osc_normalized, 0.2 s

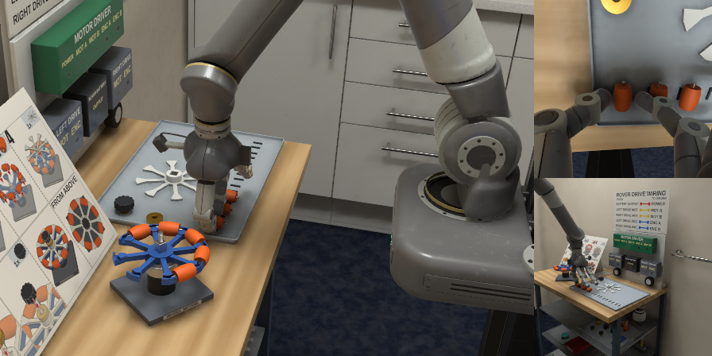R 476 -46 833, -1 -9 -100, -6 -99 9, 28, tips 0 -27 176, 30 122 159, 0 25 178, -30 124 158. Camera 221 1160 1640, 12 -85 -51, -99 -16 5

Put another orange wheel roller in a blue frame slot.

[0.000, 0.000, -0.008, 0.000, 0.000, 0.000, 0.63, 0.000, 0.000, 0.000, 0.000, 0.000, 0.000, 0.000, 0.000, 0.000, 0.000, 0.000, 0.000]
